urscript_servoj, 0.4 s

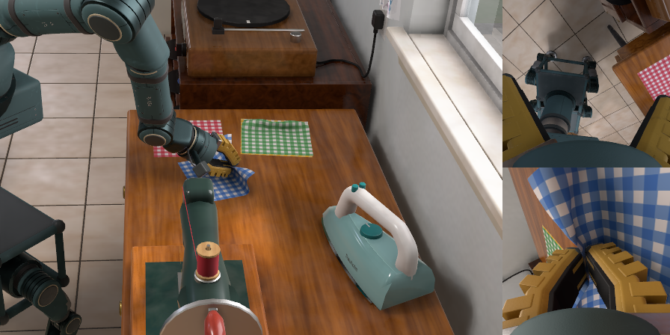R joints 88 46 29 126 -19 -46 54, 366 -549 33, 69 -40 -60, -52 30 -80, 0. L joints -34 42 -2 86 -17 64 42, 530 -85 302, 0 0 -100, 0 -100 0, 87. Torso joints 97. Camera -801 -1475 978, 68 50 -54, 62 -78 6
servoj([1.5394, 0.7992, 0.5063, 2.2057, -0.3375, -0.8011, 0.9373]) # right
rq_move(255) # right
servoj([-0.5970, 0.7403, -0.0321, 1.5001, -0.3028, 1.1144, 0.7347]) # left
rq_move(1) # left
set_torso([0.097])

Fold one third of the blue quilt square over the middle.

servoj([1.5511, 0.7939, 0.5050, 2.2266, -0.3473, -0.8145, 0.9378]) # right
